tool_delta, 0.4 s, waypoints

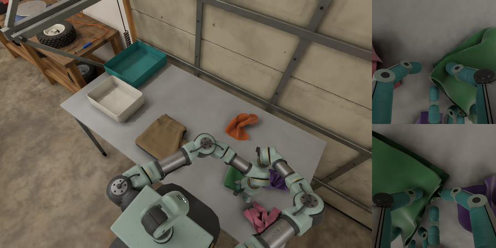R 362 1114 422, -8 100 1, 83 8 -55, 32, tips 0 -29 146, 19 11 145, -19 11 145. L 301 1114 323, -6 100 4, -83 -7 55, 46, tips 0 30 147, 27 -16 147, -27 -16 147. Base. Camera 1959, 0 83 56, 100 0 0

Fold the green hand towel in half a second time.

R504504486497501500521t500495501i512507501m488507501 L500498486502500500507t500504500i503498500m497498500 B500500500
